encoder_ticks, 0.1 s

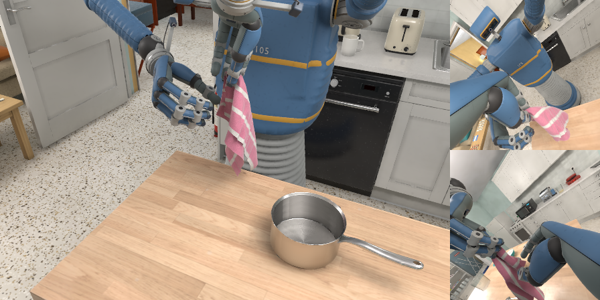R joints 107 48 57 125 -20 22 14, 618 25 261, -2 95 -31, 100 2 0, 30, tips 26 47 198, 37 103 200, 7 103 200, -22 104 193. L joints 124 17 56 65 -16 -101 -130, 621 100 357, 5 -20 -98, 97 26 0, 0, tips 26 -63 198, 36 -84 201, 7 -80 199, -22 -80 193. Torso joints 328. Camera 1427 462 737, -74 -36 -57, -43 90 1
3264,2596,2701,3469,1816,2297,2207,30,26,47,198,37,103,200,7,103,200,-22,104,193,3464,2245,2688,2787,1871,898,567,0,26,-63,198,36,-84,201,7,-80,199,-22,-80,193,328

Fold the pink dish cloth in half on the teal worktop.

3230,2546,2721,3461,1838,2346,2186,30,27,47,198,37,103,200,7,103,200,-22,104,193,3463,2245,2688,2789,1870,900,566,0,30,-96,185,35,-61,192,8,-72,195,-22,-81,193,331
